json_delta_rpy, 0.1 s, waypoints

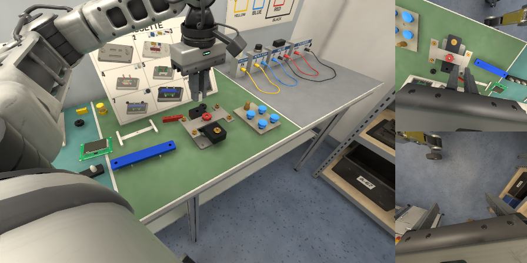R 349 -371 206, 0 1 -100, 97 24 0, 110. L 399 261 184, 0 0 -100, -95 30 0, 14. Base. Head 36 46. Camera 105 48 425, 56 41 -72, 59 -80 0

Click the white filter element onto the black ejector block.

{"right": {"position": {"x": 1.0, "y": 0.9, "z": 0.1}, "rotation": {"roll": -0.1, "pitch": 0.1, "yaw": 0.5}}, "left": {"position": {"x": -0.8, "y": 0.8, "z": 0.2}, "rotation": {"roll": -0.3, "pitch": 0.0, "yaw": 0.0}, "grip": 0.00}, "base": {"forward": 0.0, "left": 0.0, "turn_left": -8.1}, "head": {"pan": -0.1, "tilt": 0.0}}
